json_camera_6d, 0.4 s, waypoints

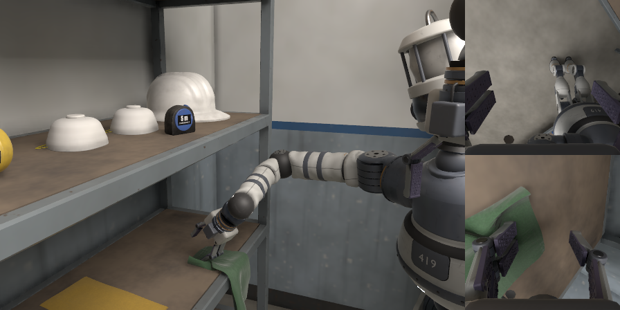R -90 267 1101, -48 59 64, -52 -79 33, 72. L 270 71 446, 0 97 23, -39 -22 90, 120. Camera 1309, 0 -97 -23
{"right": {"position": [-0.090, 0.267, 1.101], "rotation": [-0.706, 0.172, -0.687, -0.518, -0.787, 0.335], "gripper": 0.072}, "left": {"position": [0.270, 0.071, 0.446], "rotation": [-0.921, 0.093, -0.378, -0.390, -0.215, 0.896], "gripper": 0.120}}

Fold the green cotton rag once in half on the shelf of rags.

{"right": {"position": [-0.140, 0.263, 1.121], "rotation": [-0.703, 0.169, -0.691, -0.515, -0.791, 0.331], "gripper": 0.072}, "left": {"position": [0.269, 0.071, 0.447], "rotation": [-0.921, 0.093, -0.378, -0.389, -0.214, 0.896], "gripper": 0.120}}
